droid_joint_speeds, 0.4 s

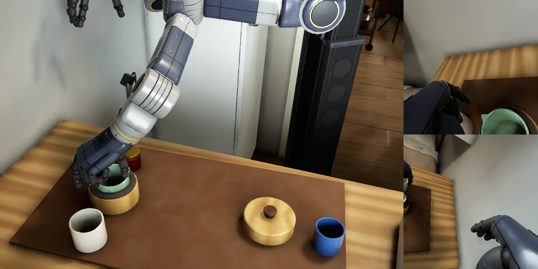R joints 4 77 -37 83 43 -101 24, 555 10 309, 2 7 -100, 90 44 5, 96, tips 15 -12 123, 21 106 124, 4 106 125, -13 107 122, -28 104 102. L joints -10 91 103 73 -56 -68 -67, 610 370 108, 1 -15 -99, -100 -7 0, 54, tips 15 0 125, 15 -93 126, 6 -44 74, -10 -40 66, -21 -39 59. Torso joints 583. Camera 583 1025 676, -22 -78 -59, -96 27 0

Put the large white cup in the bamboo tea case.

[0.00, 0.00, 0.00, 0.00, 0.00, 0.00, 0.00, 0.00, 0.000, 0.000, 0.000, 0.000, 0.000, 0.000, 0.000, 0.000, 0.000, 0.000, 0.000, 0.000, 0.000, 0.000, 0.000, -0.11, -0.01, 0.04, 0.10, -0.05, 0.54, 1.03, 0.41, 0.000, 0.017, -0.002, 0.000, -0.016, -0.002, 0.001, 0.000, 0.003, 0.000, 0.000, 0.000, 0.000, 0.000, 0.000, 0.001]
